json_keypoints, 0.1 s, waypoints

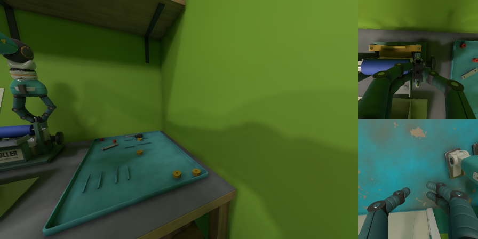R -83 -337 347, 0 0 -100, 34 94 0, 33, tips 0 -26 146, 12 24 147, -12 24 147. L 95 797 963, 5 20 -98, 95 -31 -2, 15, tips 0 15 144, 12 -18 146, -12 -16 146. Base. Head 46 11. Camera 170 67 1046, 68 70 -19, 72 -70 0
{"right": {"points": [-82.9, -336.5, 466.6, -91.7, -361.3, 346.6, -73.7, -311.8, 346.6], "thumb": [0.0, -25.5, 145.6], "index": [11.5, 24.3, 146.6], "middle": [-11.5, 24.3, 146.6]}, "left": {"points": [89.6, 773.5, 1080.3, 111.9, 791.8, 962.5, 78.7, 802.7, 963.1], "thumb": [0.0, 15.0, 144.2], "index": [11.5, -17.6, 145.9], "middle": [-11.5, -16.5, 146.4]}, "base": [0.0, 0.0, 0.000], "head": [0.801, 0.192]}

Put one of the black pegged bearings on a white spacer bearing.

{"right": {"points": [-83.1, -336.0, 466.7, -92.0, -361.4, 346.7, -73.8, -311.4, 346.6], "thumb": [0.0, -25.8, 145.7], "index": [11.5, 24.5, 147.1], "middle": [-11.5, 24.5, 147.1]}, "left": {"points": [89.6, 773.7, 1071.4, 106.2, 793.2, 953.7, 86.1, 799.8, 953.9], "thumb": [0.0, -10.1, 131.1], "index": [11.5, 6.2, 135.0], "middle": [-11.5, 7.4, 135.4]}, "base": [0.5, -0.2, 0.000], "head": [0.801, 0.176]}
